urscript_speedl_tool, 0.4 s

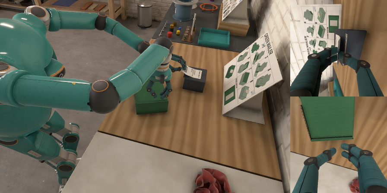R 68 606 639, 0 100 0, 99 0 12, 12, tips 0 -15 145, 12 14 146, -12 14 147. L 214 644 892, 90 34 -27, -33 94 10, 0, tips 0 6 143, 12 -7 145, -12 -7 145. Base. Camera 742, 1 70 72, 100 -1 0

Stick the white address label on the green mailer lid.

speedl(in_tool([0.000, 0.000, 0.000, 0.00, 0.00, 0.00]), a=5) # right
rq_move(231) # right
set_thumb([0.000, 0.000, 0.000]) # right
set_index([0.000, 0.000, 0.000]) # right
set_middle([0.000, 0.000, 0.000]) # right
speedl(in_tool([0.000, -0.044, -0.001, 0.00, 0.00, 0.00]), a=5) # left
rq_move(255) # left
set_thumb([0.000, 0.000, 0.000]) # left
set_index([0.000, 0.000, 0.000]) # left
set_middle([0.000, 0.000, 0.000]) # left
set_base([0.000, 0.000, 0.000])
